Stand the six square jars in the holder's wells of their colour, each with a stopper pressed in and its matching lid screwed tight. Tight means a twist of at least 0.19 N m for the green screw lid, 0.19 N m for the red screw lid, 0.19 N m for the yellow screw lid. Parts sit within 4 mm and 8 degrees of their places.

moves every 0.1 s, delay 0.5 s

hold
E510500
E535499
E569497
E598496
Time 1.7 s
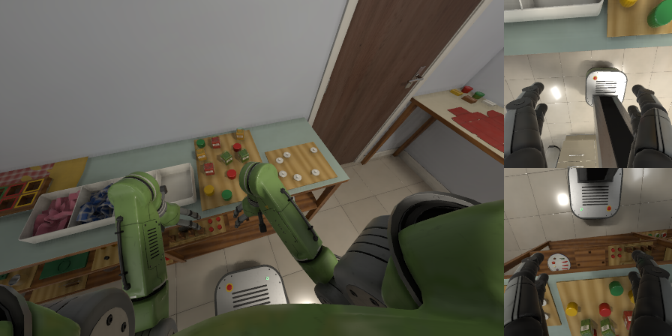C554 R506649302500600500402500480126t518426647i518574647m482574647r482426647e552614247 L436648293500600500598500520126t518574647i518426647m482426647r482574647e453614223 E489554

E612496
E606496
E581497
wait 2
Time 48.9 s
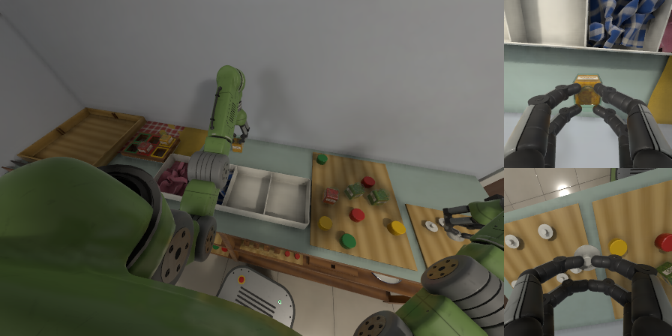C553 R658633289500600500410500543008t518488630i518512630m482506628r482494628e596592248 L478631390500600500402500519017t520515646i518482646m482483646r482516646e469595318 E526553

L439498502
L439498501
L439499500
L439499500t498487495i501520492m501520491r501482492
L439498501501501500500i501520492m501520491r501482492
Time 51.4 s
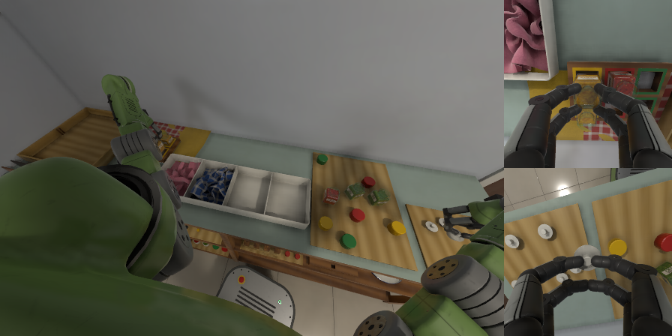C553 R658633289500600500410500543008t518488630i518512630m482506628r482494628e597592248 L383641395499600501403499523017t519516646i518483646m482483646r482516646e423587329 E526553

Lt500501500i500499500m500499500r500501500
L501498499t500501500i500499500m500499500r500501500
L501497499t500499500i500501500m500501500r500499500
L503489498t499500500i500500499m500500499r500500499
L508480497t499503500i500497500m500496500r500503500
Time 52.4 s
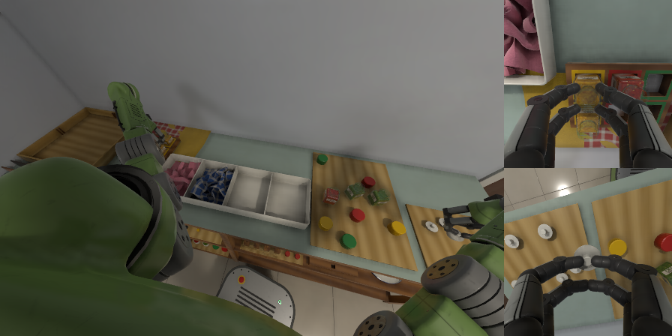C553 R659633289500600500410500543008t518488630i518512630m482506628r482494628e597592248 L385643395499600501403499523023t519519647i518480646m482480647r482519647e424590328 E526553

L563501492t500499500i500501500m500501500
L563502491
L563502491
L563501491
L564501491
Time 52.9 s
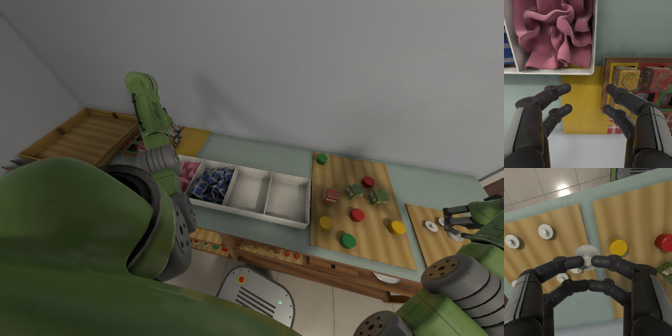C553 R658633290500600500410500543008t518488630i518512630m482506628r482494628e596592248 L413636392498600502403498523050t519533646i518467646m482467646r482532646e439597322 E526553

L563502490
L563502489
L562502487500500499500
L561501486
L561501484
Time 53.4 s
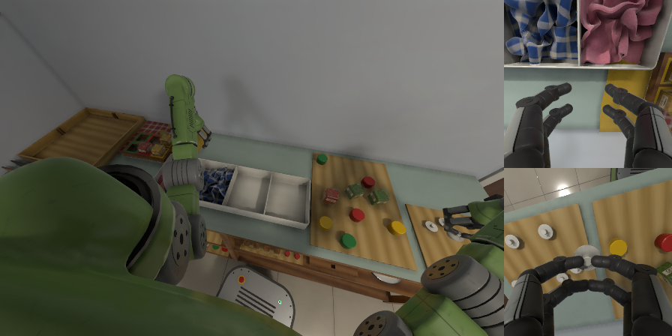C553 R658633290500600500410500543008t518488630i518512630m482506628r482494628e596592248 L447637388498600501403498523049t519532646i518468646m482468646r482532646e456602316 E526553

L561501482
L559501481
L558501479
L558501478
L557501476
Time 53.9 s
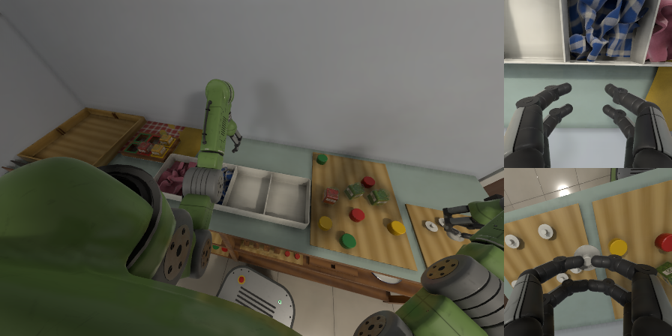C553 R658633290500600500410500543008t518488630i518512630m482506628r482494628e596592248 L481638381499600502403498523048t519532646i518468646m482468646r482532646e470604310 E526553

L557501474
L556501473
L555500471
L554500470
L553501468
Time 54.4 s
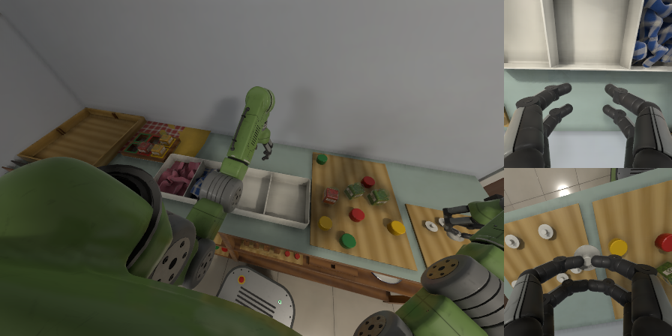C553 R658633290500600500410500543008t518488630i518512630m482506628r482494628e596592248 L513638370498600501403498523048t519532646i518468646m482468646r482532646e483604305 E526553

L552501467
L551501466
L550500465
L550500464501500498500
L550500464
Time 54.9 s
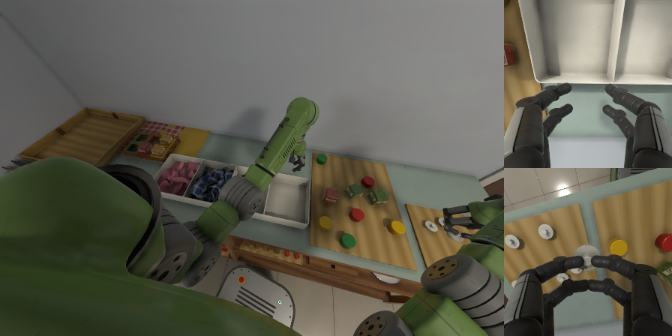C553 R658633290500600500410500543008t518488630i518512630m482506628r482494628e596592249 L544639355498600501403498523048t519532646i518468646m482468646r482532646e497605300 E526553

L550500465
L551500465
L551501464
L549503465
L544513468
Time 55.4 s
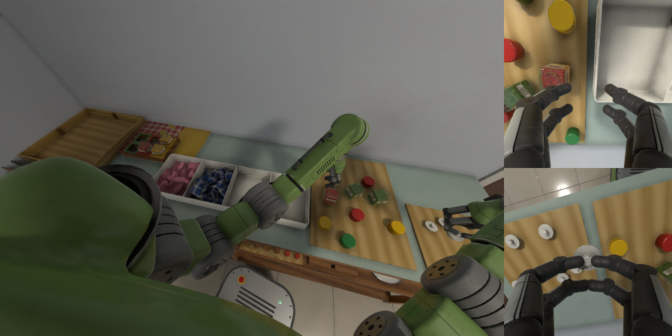C553 R658633290500600500410500543008t518488630i518512630m482506628r482494628e596592249 L573640336499600502403498522048t519532646i518468646m482468646r482532646e513605295 E526553

L538522473
L523524483
L508520493
L500512500
L498504501
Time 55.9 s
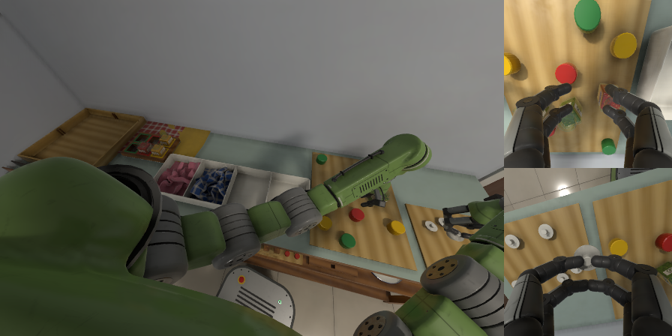C553 R658634290500600500410500543008t518488630i518512630m482506628r482494628e595592249 L600644317498600502403498523048t519532646i518468646m482468646r482532646e531601289 E526553

hold
hold
hold
hold
L497501501
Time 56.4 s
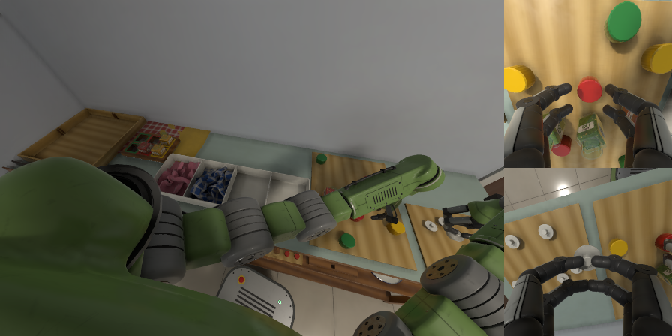C553 R658633290500600500410500543008t518488630i518512630m482506628r482494628e595592249 L607652313499600502403499523048t519532646i518468646m482468646r482532646e534599286 E526553

L496504503
L496507502
L497509501
L497512500
L498513500t500498500i500502500m500502500r500498500
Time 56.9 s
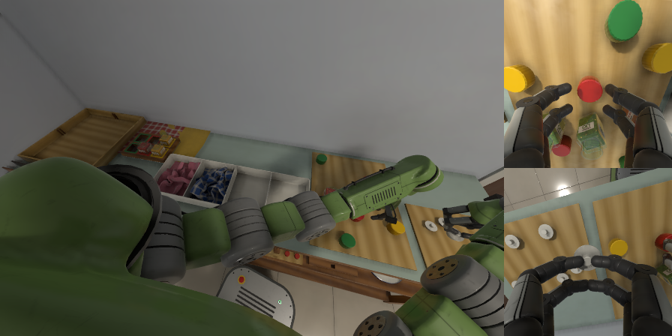C553 R658633290500600500410500543008t518488630i518512630m482506628r482494628e595592249 L607653313500600502403499523048t519532646i518468646m482468646r482532646e534600287 E526553

L498511499t500492500i500508500m500508500r500492500
L498507499t500488500i500511500m500512500r500488500
L498503499t500488500i500511500m500512500r500488500
Lt500496500i500505500m500504500r500496500
Lt500496498i500507498m500507498r500494498
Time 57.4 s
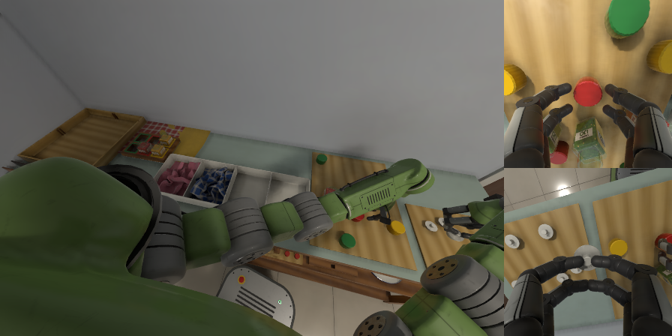C553 R658633290500600500410500543008t518488630i518512630m482506628r482494628e595592249 L606659314500600502403499523048t519532646i518468646m482468646r482532646e533602287 E526553

L498499500t500491496i500515495m500515494r500487495
L498490500t500487495i500519493m500520492r500482493
L497478501500499500500m500518493
L493462505500492500500i500517494
L486453513500482500500m500517494
L476458526500467500500
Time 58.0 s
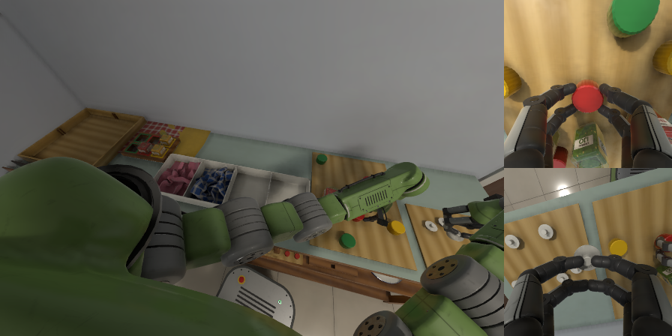C553 R658633290500600500410500543008t518488630i518512630m482506628r482494628e596592249 L606661314500600502403499523032t519524647i518476647m482476647r482524647e533602287 E526553

L468471536500453501500
L463482542499446501500
L463487543499445500500
L463491542500446501500
L466493539500449501500
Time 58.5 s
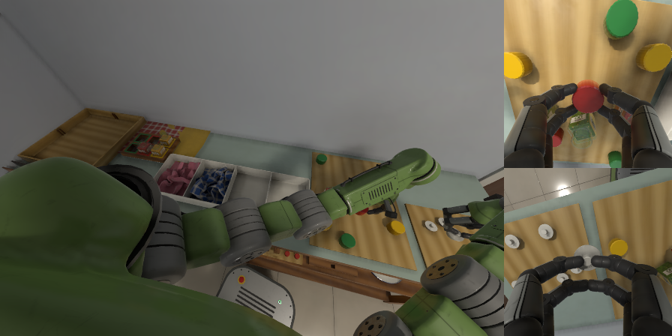C553 R658633290500600500410500543008t518488630i518512630m482506628r482494628e595592249 L603644318500600502400500504030t519523646i518477646m482477646r482523646e532600291 E526553

L474500528500463501500
L483505516500478501500
L491505506500490500500
L496501501501497500500
L498499499
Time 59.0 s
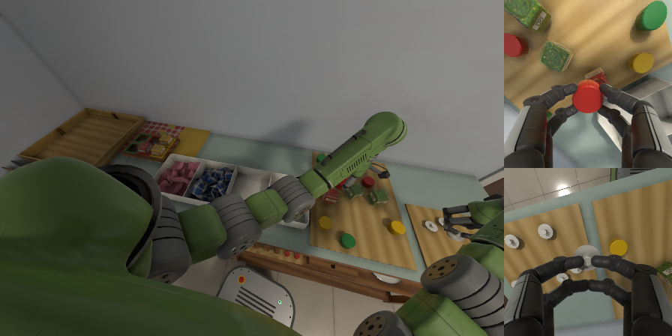C553 R658633290500600500410500543008t518488630i518512630m482506628r482494628e596592248 L585637341499600500442500418030t519523646i518477646m482477646r482523646e523601302 E526553

hold
hold
B499504501
B498511503
B497519505
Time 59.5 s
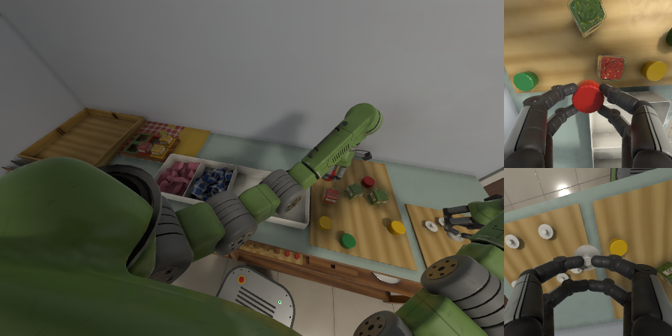C553 R658633290500600500410500543008t518488630i518512630m482506628r482494628e596592248 L579638347498600500469499405030t519523646i518477646m482477646r482523646e521602304 E526553

B496527506
B494535508
B492542510
B491548512
B491554513
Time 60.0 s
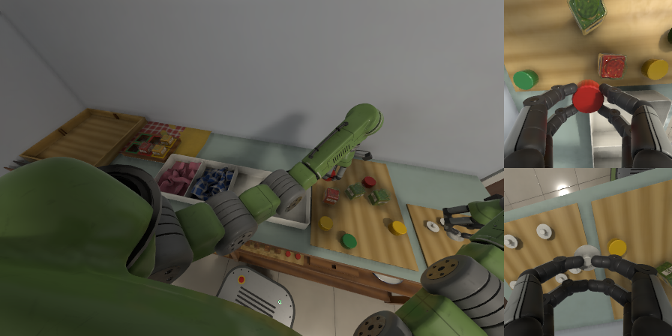C553 R657634290500600500410499543008t518488630i518512630m482506628r482494628e592592250 L578638348498600500469500405030t519523646i518477646m482477646r482523646e518602306 E526553

L498498498 B490558514
B488562516
B488566517
B488568517
B487569517
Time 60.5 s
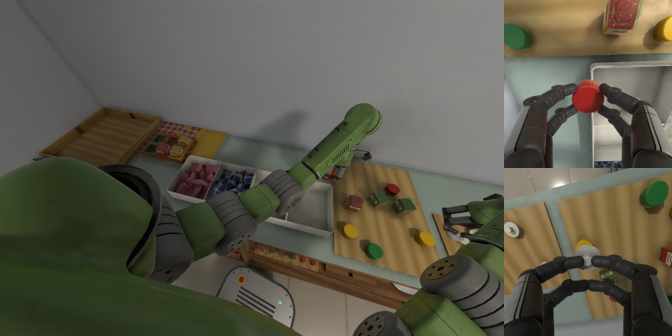C553 R657633290500600500410500543008t518488630i518512630m482506628r482494628e591592250 L578638348498600500469500405030t519523646i518477646m482477646r482523646e517603306 E526553

B487570517
B488569517
B488567516
B488566516
B488563515
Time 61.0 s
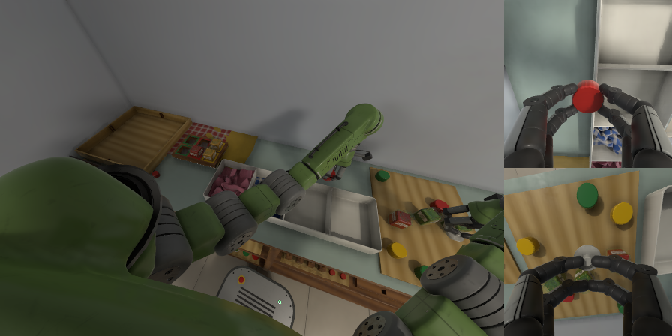C553 R658633290500600500410500543008t518488630i518512630m482506628r482494628e591592250 L579638347498600500469500405030t519523646i518477646m482477646r482523646e517602306 E526553

B489557515
B490552513
B492547512
B493541510
B494534508
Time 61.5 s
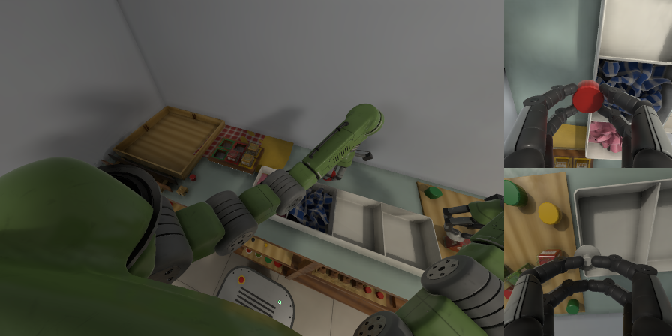C553 R658633289500600500410500543008t518488630i518512630m482506628r482494628e592592250 L579638347498600500469500405030t519523646i518477646m482477646r482523646e518602305 E526553

B495527506
B497518505
Lt499488496i501517494m501517495r501483494 B499510503
Li501517494m501517495r501483494
Li501517494m501517495r501483494
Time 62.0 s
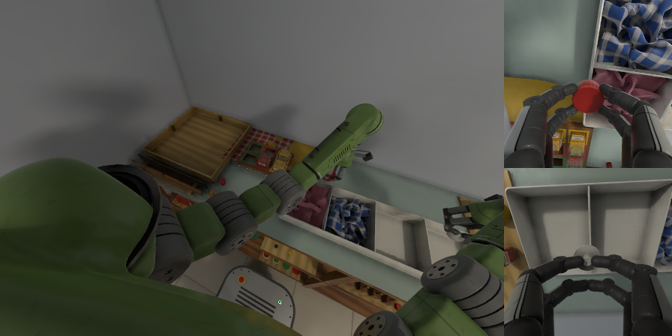C553 R658633289500600500410500543008t518488630i518512630m482506628r482494628e595592249 L579638347498600500469500405030t519523646i518477646m482477646r482523646e520602305 E526553

Li501517494m501517494r501483493
Li501517494m501517494r501483494
Li501517494m501517494r501483494
Li501517494m501517494r501483494
Li501517494m501517494r501483494
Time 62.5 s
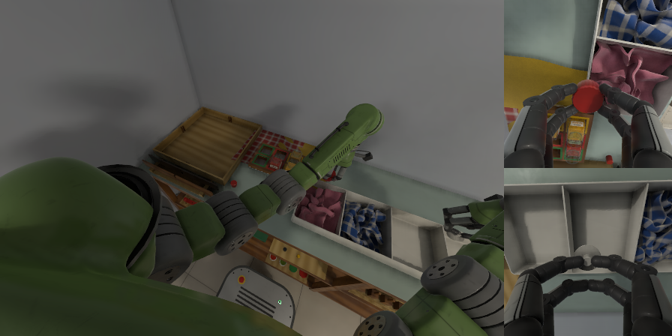C553 R658633289500600500410500543008t518488630i518512630m482506628r482494628e596592248 L579638347498600500469500405030t519523646i518477646m482477646r482523646e522602304 E526553

Li501517494m501517494r501483494
Li501517494m501517494r501483494
Li501517494m501517494r501483494
R495499501 L495498501i501517494m501517494r501483494
R487499507500502500500 L488497504500499500500i501517494m501517494r501483494
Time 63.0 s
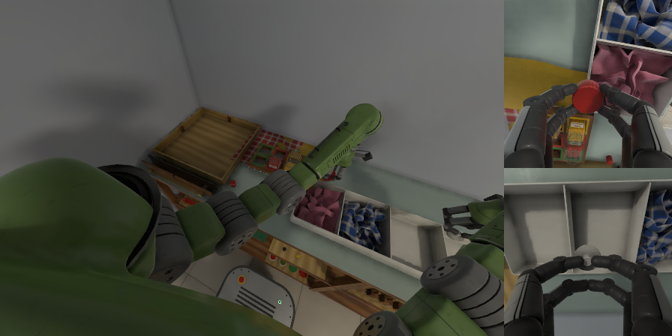C553 R658633290500600500410500543008t518488630i518512630m482506628r482494628e596592248 L579638347498600500469500405030t519523646i518477646m482477646r482523646e522602305 E526553

R477499514500504500500 L477496510500497500500i501517494m501517494r501483494
R465499522500506500500 L464495518500495500500i501517494m501517494r501483494
R456500528500508500500 L454493524500494500500i501517494m501517494r501483494
R451500532500509500500 L449492527500494500500i501517494m501517494r501483494
R450500533500509500500 L447492528500493500500i501517494m501517494r501483494
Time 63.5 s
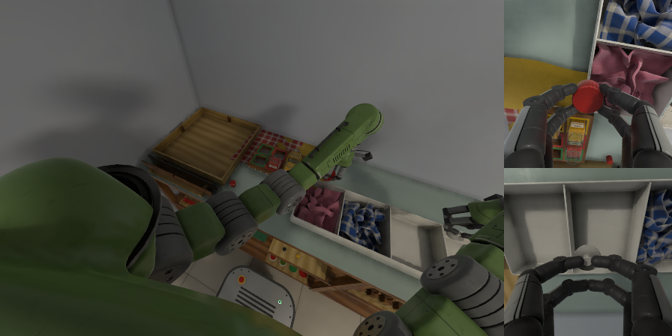C553 R657634290500600500410500544008t518488630i518512630m482506628r482494628e594592249 L578638348498600500469500405030t519523646i518477646m482477646r482523646e520602305 E526553

R450501533500510500500 L447493528500493501500i501517494m501517494r501483494
R449502533500510501500 L448493528500493501500i501517494m501517494r501483494
R449501534500509501500 L448492528500493501500i501517494m501517494r501483494
R449501534500509501500 L447492529500493500500i501517494m501517494r501483494
R449500534501510501500 L447492529500493500500i501517494m502517494r501483494
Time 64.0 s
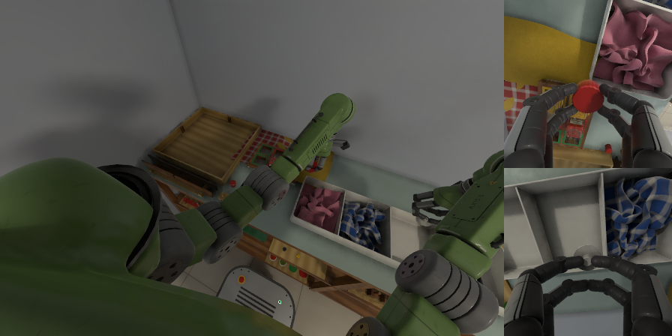C553 R636634304501600500417500556008t518488630i518512630m482506628r482494628e583597253 L557635359499600500478500402030t519523646i518477646m482477646r482523646e506599308 E526553

R449501533501510500500 L448492528500493501500i502517494m502517494r502483494
R449500533501509500500 L448492528500493501500i502517494m502517494r502483494
R449500533501509501500 L448493527500493501500i502517494m502517494r502483494
R449501533500509501500 L448492527500493500500i502517494m502517494r502483494
R450501533500509501500 L450493527500493500500i502517494m502517494r502483494
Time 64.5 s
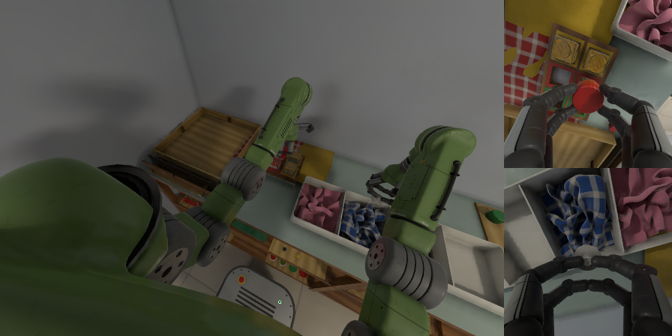C553 R609635323500600499429501570008t518488630i518512630m482506628r482494628e573600261 L529631375499600500492500400030t519523646i518477646m482477646r482523646e491596314 E526553

R450500533501510500500 L451495526501493501500i502517494m502517494r502483494
R450500533502510500500 L458498522501494501500i502517494m502517494r502483494
R450500533502509501500 L472503514i502517494m502517494r502483494
R451500532501509501500 L486506506501498500500i502517494m502517494r502483494
R452500532501509501500 L495504501i502517494m502517494r502483494
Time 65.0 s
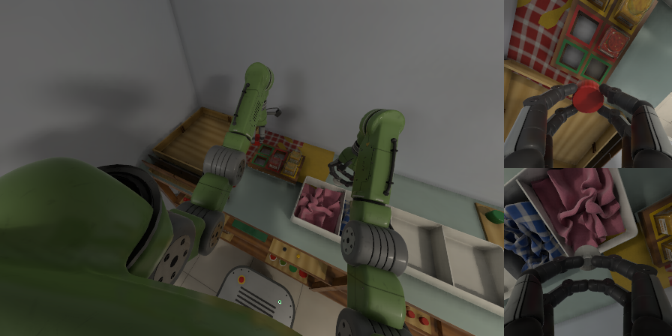C553 R582636342500600499442501582008t518488630i518512630m482506628r482494628e563600274 L501628391499600499505499400030t519523646i518477646m482477646r482523646e480591323 E526553

R452501532502509500500e477473524 Li502517494m502517494r502483494e500480496
R453502531502509500500e477452519 Li502517494m502517494r502483494e500478496
R459504527502508501500 L501498497t499487495i502517494m502517494r502483494
R473507517503506501500 Li502517494m502517494r502483494
R487509509503503501500 Li502517494m502517494r502483494
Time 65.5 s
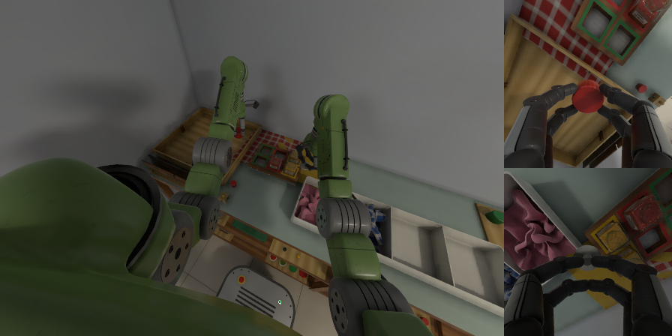C553 R554637360501600498458502591008t518488630i518512630m482506628r482494628e552599290 L485629400499600499513499401030t519523646i518477646m482477646r482523646e474592328 E526553

R497506503 Lt499488496i502517494m502517495r502483495e499477497
Li502517494m502517494r502483494
Li502517494m502517494r502483494
Li502517494m502517494r502483494
Li502517494m502517494r502483494
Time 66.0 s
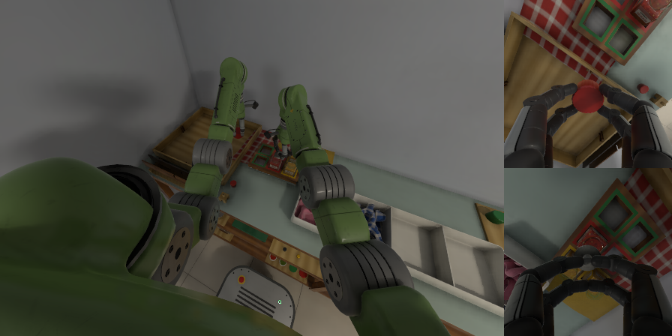C553 R534640374501600499471501596008t518488631i518512630m482506628r482494628e542584298 L485629399499600500513500401030t519523646i518477646m482477646r482523646e475593328 E526553

Li502517494m502517494r502483494
R502499497 L501499498i502517494m502517494r502483494
R503499496 L502499497i502517494m502517494r502483494
Li502517494m502517494r502483494
Li502517494m502517494r502483494e500477496
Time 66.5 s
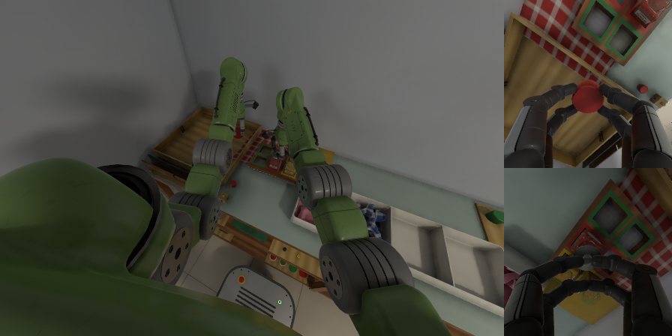C553 R533641375500600500471500596008t518488631i518512630m482506628r482494628e542585298 L485629400499600499513500401030t518523646i518477646m482477646r482523646e474593328 E526553

Li502517494m502517494r502483494
Li502517494m502517494r502483494
R500501497 Li502517494m502517494r502483494
R500505497499500500500 Li502517494m502517494r502484494
R500508497 Li502517494m502517494r502484494
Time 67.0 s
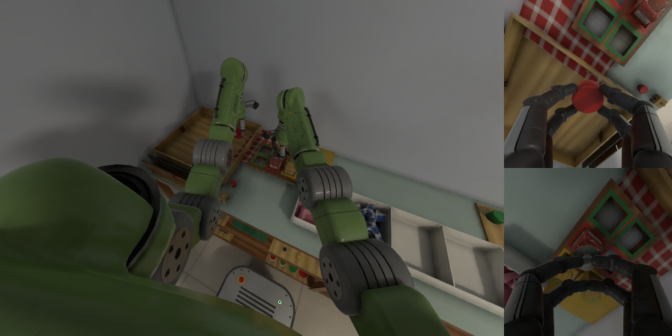C553 R534641375500600500471500596008t518488631i518512630m482506628r482494628e542586298 L486629399498600500513500401030t518523646i518477646m482477646r482523646e474593328 E526553

R500510497 Li502517494m502517495r502484495
R500511497 Li502517494m502517495r502484495
R500510497 Li502517494m502517495r502484495
R501507497 Li501517494m502517494r501484494
R501507497i500490495 Li501517494m501517494r501484494
R501506497t500503499i500495498m500498499r500503499 Li501517494m501517494r501484494
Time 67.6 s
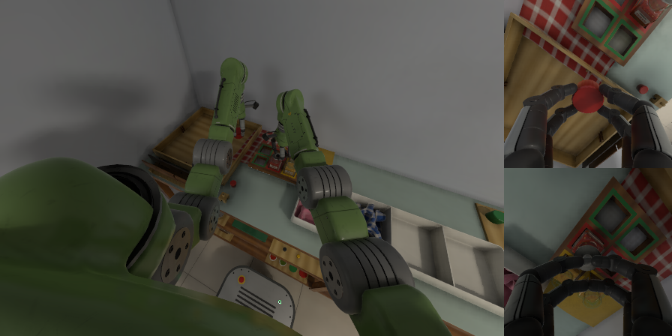C553 R533644375500600499471501596008t518488631i518512630m482506628r482494628e542586298 L486629399499600500513500401030t518523646i518477646m482477646r482523646e474593328 E526553

R501504497t500500501i500500501m500500501r500500501 Li501517494m501517495r501484495
R501501497t500499500i500501501m500501500r500499500 Li501517494m501517495r501484495
R501498497t500498501i500502501m500502500r500498500 Li501517494m501517495r501484495
R501493496t500498500i500503500m500502499r500497499 L505498496i501517494m501517495r501484495
R503486494t500496500i500504500m500503499r500496499 L511498492i501517494m501517494r501484494
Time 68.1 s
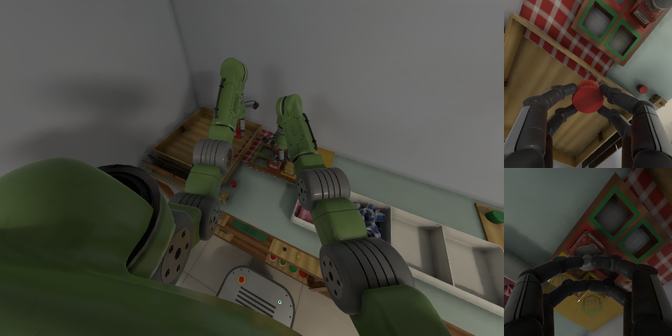C553 R533647375500600500471500596008t518488630i518512629m482506628r482494628e543587299 L486629400499600500513500401030t518523646i518477646m482477646r482523646e474593328 E526553

R512481484t500495500i500506500m500508501r500492501 L521499485i501517494m501517494r501484494
R523479471t500497500i500504501m500509502r500492502 L533499477i501517494m501517494r501484495
R532481461 L542500472i501517494m501517495r501484495
R536486456m500504502r500496502 L546500470i501517494m501517495r501484495
R537491454 L547500470i501517494m501517495r501484495
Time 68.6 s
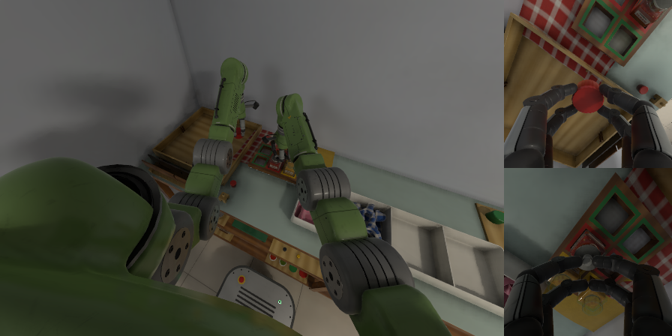C553 R534645374500600499471501596013t518485631i518514630m482508628r482491628e543587297 L487629399499600499513500401030t518523646i518477646m482477646r482523646e475593326 E526553

R538493454m500501501 L546501470499501500500i501517494m501517494r501484495
R537495455 L544503472i501518494m501517494r501484495
R535498457 L542504474i501518494m501517494r501484495
R528502466 L533507479i501517494m501517495r501484495
R518506478 L519509487i501517494m501517495r501484495
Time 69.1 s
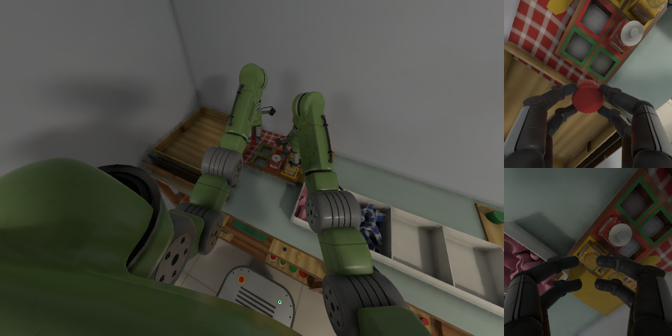C553 R548636358500600501471499596021t518481630i518519631m482517630r482483630e551597281 L507630387498600500513500401030t518523646i518477646m482477646r482523646e484594317 E526553

R509507489 L508508494i501517494m501517495r501484495
Li501518494m501517494r501484495
Li501518494m501517494r501484495
Re500483496 Li501518494m501517494r501484495e497487496
Li501517494m501517495r501484495e497487496
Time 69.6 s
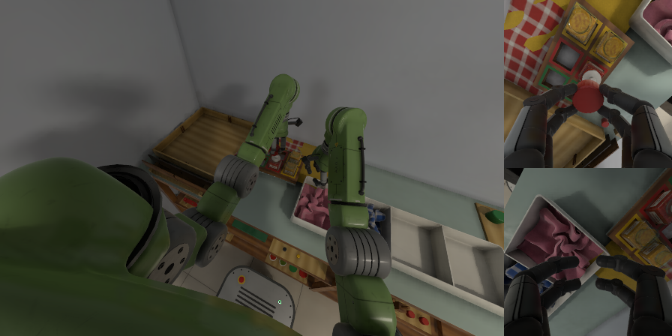C553 R565635337500600501471499596021t518481630i518519631m482518630r482482631e556600264 L528633374498600499512500401030t518523646i518477646m482477646r482523646e492597312 E526553

Li501517494m501517495r501484495e497487496
Li501518494m501517495r501484495
Li501518494m501517494r501484495
Li501518494m501517494r501484495
L499502500i501518494m501517494r501484495
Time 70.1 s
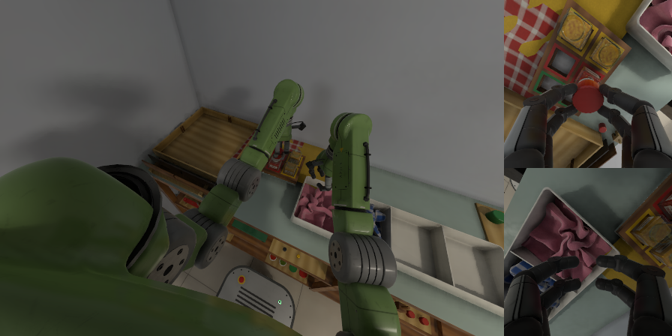C553 R566637335500600499471501596021t518481630i518519631m482518630r482482631e557596262 L529634373498600499512499401030t518523646i518477646m482477646r482523646e493598311 E526553

L499507500i501518493m501517494r501484494
L499512500i501518493m501517494r501484494e500508501
L499515500i501517494m501517495r501484495e499508499
L500513499i501517494m501517495r501484495
L500510499i501517494m501517495r501484495
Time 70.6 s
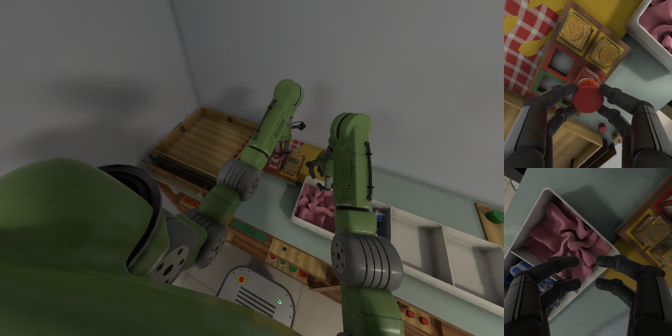C553 R566637335500600499471501596021t518481630i518519631m482518630r482482631e557596262 L529634373498600499512499401030t518523646i518477646m482477646r482523646e493599312 E526553

L500507498500510500500i501517494m501517494r501484495
L500504499501526500500
L499501498500541500500
L499501499500551500500
L499502499500556500500
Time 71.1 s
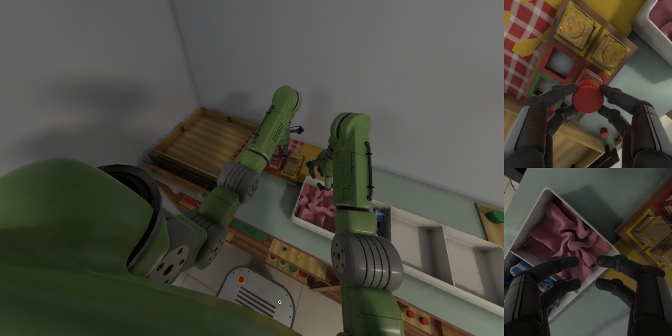C553 R566636336500600499471501596021t518481630i518519631m482518630r482482631e557596262 L529640374498600499512499401030t518523646i518477646m482477646r482523646e492602312 E526553

L499501499500558500500
L499501499500559500500
L499501499500558500500
L499501499500558500500
L499501499500558500500
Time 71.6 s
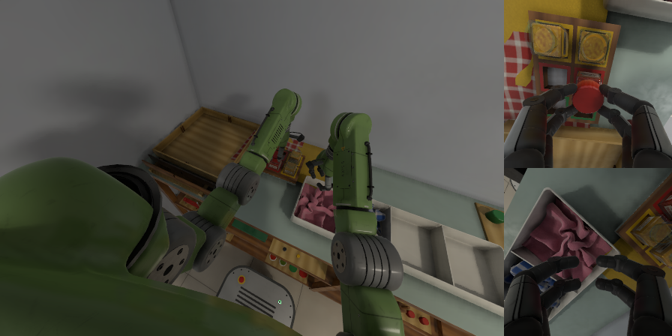C553 R566636336500600499471501596021t518481630i518519631m482518630r482482631e557596263 L529642374498600500449500414030t518523646i518477646m482477646r482523646e492601310 E526553

L499501499500558500500
L499501499500559500500
L499502499501559500500
L499501499501558500500e499497500
L499501499500558501500e500500503
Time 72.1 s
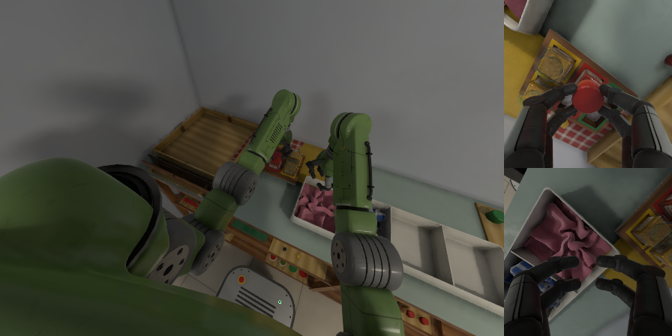C553 R566636336500600499471501596021t518481630i518519631m482518630r482482631e557596263 L529642374500600502400500505030t518523646i518477646m482477646r482523646e490596308 E526553

L499501500500558501500e501501504
L499501500500559500500e501500503
L499501500500558500500e501499503
L499501500500558500500e501500504
L499501500500558500500e502500503
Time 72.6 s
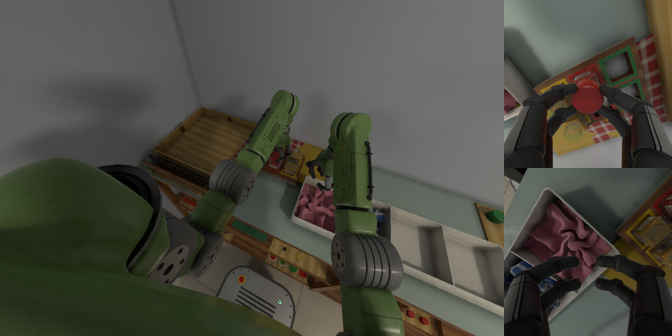C553 R566636336500600499471501596021t518481630i518519631m482518630r482482631e557596263 L529642374502600502458499591030t518523646i518477646m482477646r482523646e489594308 E526553

L500501500500559500500e502500503
L500502500501558500500e502500503
L500502499501558500500e502501502
L499501499500558500500e502501502
L500501500500554500500
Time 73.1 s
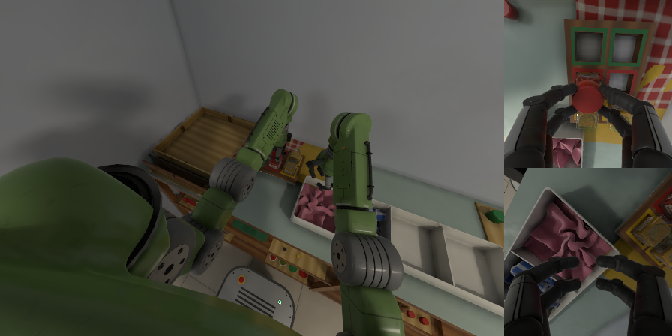C553 R566636336500600499471501596021t518481630i518519631m482518630r482482631e557596263 L529642374502600499561499580030t518523646i518477646m482477646r482523646e490593309 E526553

L500501500500546500500t500488496i501517494m501516495r501485495
L500501499500531501500t500494498i500508498m500508498r500492498
L500500499t500501500i500500501m500500501r500500501
L500499499501493500500i500499500m500499500r500501500
L499498499501474500500t500502500i500499500m500499500r500501500
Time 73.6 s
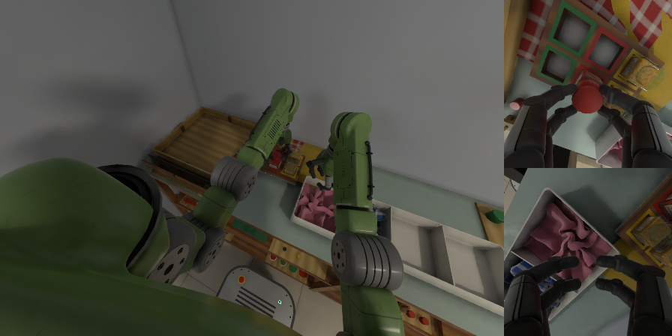C553 R566636336500600499471501596021t518481630i518519631m482518630r482482631e557596263 L529642374501600498599499485030t518523646i518477646m482477646r482523646e490592310 E526553

L499498499500459500500t500502500i500498500m500498500r500502500
L499498499500448500500t500503500i500497500m500497500r500503500
L500498499501442500500t500504500i500494500m500495500r500506500
L499498499501441500500t500504500i500496500r500506500
L499499498500441500500i500497500m500497500
